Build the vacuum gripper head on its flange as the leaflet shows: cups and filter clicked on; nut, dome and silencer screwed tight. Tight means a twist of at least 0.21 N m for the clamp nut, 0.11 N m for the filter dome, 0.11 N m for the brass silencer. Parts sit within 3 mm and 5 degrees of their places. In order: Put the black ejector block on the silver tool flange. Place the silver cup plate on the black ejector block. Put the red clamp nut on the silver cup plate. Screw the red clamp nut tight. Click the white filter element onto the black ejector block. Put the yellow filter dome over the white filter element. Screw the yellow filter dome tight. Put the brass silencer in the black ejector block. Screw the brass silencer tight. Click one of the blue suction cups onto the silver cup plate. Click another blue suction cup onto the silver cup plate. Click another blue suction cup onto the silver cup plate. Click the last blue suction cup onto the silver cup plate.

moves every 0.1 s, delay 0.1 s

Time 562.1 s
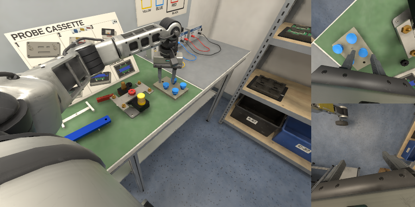C545 R621556241500600500540500592110e601489172 L515593379500600500400500509046e453546343 E536546

L500509500
L500509500
L500510500
L500510500
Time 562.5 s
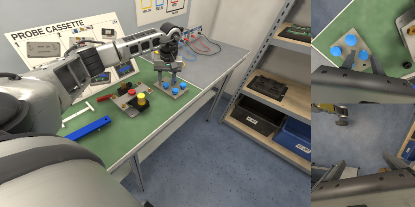C545 R621556241500600500540500592110e601489172 L515597379500600500400500509046e453548342 E536546

L500510500
L500506500
L500503501
L500501501
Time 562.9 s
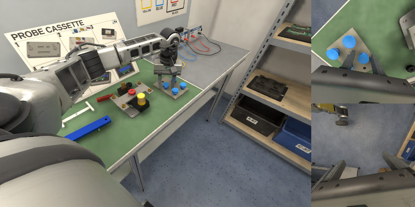C545 R621556241500600500540500592110e601489172 L515600379500600500400500509046e453549342 E536546

L500501500500500500460
L500500500500500500460
L500500500500500500460
hold
